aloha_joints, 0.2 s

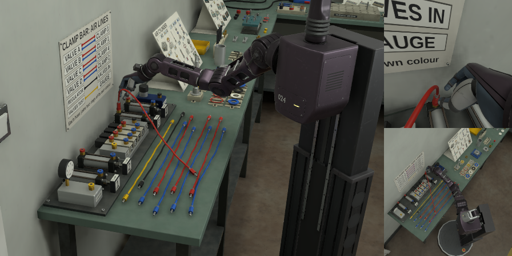R joints -9 48 52 68 35 -55 44, 311 -715 121, 50 3 -86, 7 -100 0, 9, tips 12 24 104, 13 55 105, 5 37 61, -8 35 52, -18 33 49. Torso joints 770. Base. Camera 1131 990 924, -50 -74 -45, -84 55 3
[-0.153, 0.836, 0.914, 1.181, 0.613, -0.955, 0.771, 0.11, 0.012, 0.024, 0.104, 0.013, 0.055, 0.105, 0.005, 0.037, 0.061, -0.008, 0.035, 0.052, -0.018, 0.033, 0.049, 0.770, 0.000, 0.000, 0.000]

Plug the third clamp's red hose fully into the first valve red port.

[-0.292, 0.776, 1.054, 1.357, 0.646, -1.046, 0.771, 0.13, 0.012, 0.023, 0.104, 0.013, 0.056, 0.105, 0.005, 0.037, 0.061, -0.008, 0.035, 0.054, -0.017, 0.033, 0.050, 0.770, 0.000, 0.000, 0.001]
